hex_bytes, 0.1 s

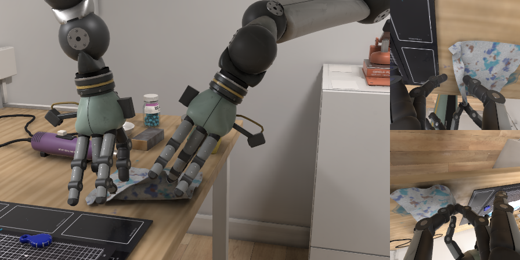R -33 305 729, -53 84 -12, -12 -21 -97, 0, tips 0 -9 145, 23 84 143, 0 6 148, -23 89 140. L -131 315 723, 17 98 -5, 26 0 97, 30, tips 0 25 145, 23 -102 129, 0 -23 147, -23 -102 129. Camera 366, 0 31 95, 100 1 0

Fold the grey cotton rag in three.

800800800800800800FFF8008008008008008008008008008008008007F2813821800800800C2C800800800800800800800800800800800800
